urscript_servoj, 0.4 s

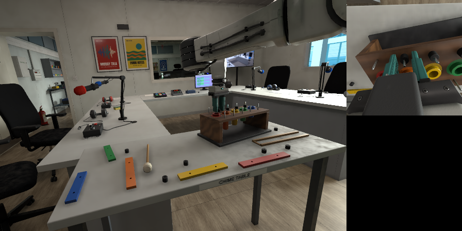R joints -8 83 92 69 -84 -86 -48, 836 -284 138, 0 0 -100, -21 -98 0, 32. Torso joints 438. Base. Camera 297 429 340, 77 -59 -25, -62 -78 -6
servoj([-0.1433, 1.4453, 1.6052, 1.1960, -1.4692, -1.4940, -0.8422])
rq_move(169)
set_torso([0.438])
set_base([0.000, 0.000, 0.0000])

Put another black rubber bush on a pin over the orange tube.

servoj([-0.1929, 1.4847, 1.5786, 1.2701, -1.4937, -1.5385, -0.8623])
set_torso([0.441])
